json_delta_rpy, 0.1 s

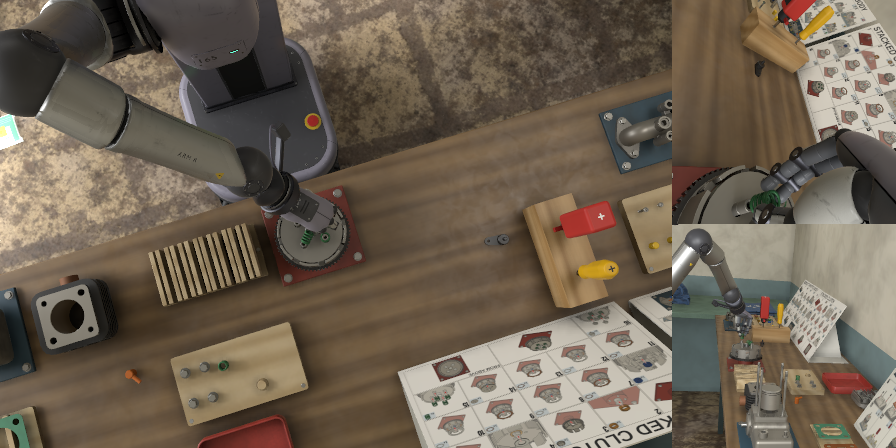R 416 73 135, 0 0 -100, 71 70 0, 9, tips 13 27 104, 20 47 106, 5 50 106, -8 35 48. Base. Camera 548 61 1122, -11 3 -99, 30 95 0

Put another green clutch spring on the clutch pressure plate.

{"arm": {"position": {"x": 0.5, "y": -0.1, "z": -1.8}, "grip": 0.00}}
